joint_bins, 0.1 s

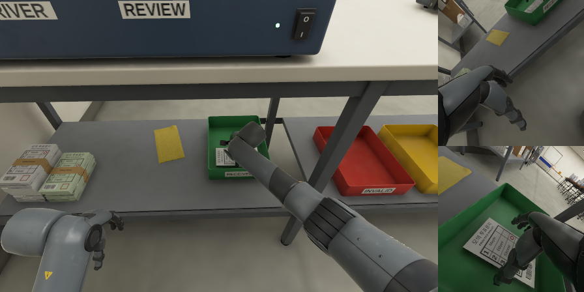R joints 45 11 -38 48 16 -47 42, 740 -92 301, 2 7 -100, 100 0 2, 96, tips 17 -20 118, 30 113 120, 6 114 121, -19 114 117. L joints -24 12 -6 141 8 -92 4, 357 275 380, -21 2 -98, -98 6 21, 88, tips 17 7 123, 28 -97 125, 6 -99 125, -13 -40 67. Torso joints 191. Head -2 45. Camera 131 -3 949, 71 -2 -71, -3 -100 0

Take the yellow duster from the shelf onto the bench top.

127 131 131 139 129 119 127 255 128 128 128 128 128 128 128 128 128 128 128 128 136 129 126 121 126 131 133 183 128 128 128 128 132 128 128 131 128 128 128 128 128 128 128
